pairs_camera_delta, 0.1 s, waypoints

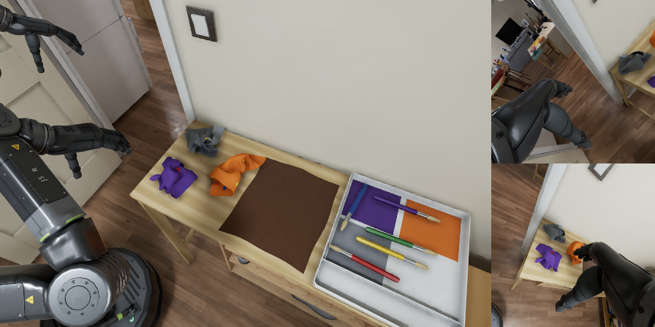R -345 -11 637, 5 58 81, 70 -60 39, 96, tips 15 -12 123, 21 106 124, 4 106 125, -13 107 122, -28 104 102. L -537 -302 779, 5 58 81, -70 60 -39, 96, tips 15 12 123, 21 -106 124, 4 -106 125, -13 -107 122, -28 -104 102. Base. Camera 1613, -5 -58 -81

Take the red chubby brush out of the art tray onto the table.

R: position x=+0 y=+0 z=+0 rotation rx=+0.1 ry=-0.2 rz=+0.2 | L: position x=+0 y=+0 z=+0 rotation rx=+0.0 ry=+0.1 rz=-0.1 | base forward=-3 left=-27 turn_left=+2.8
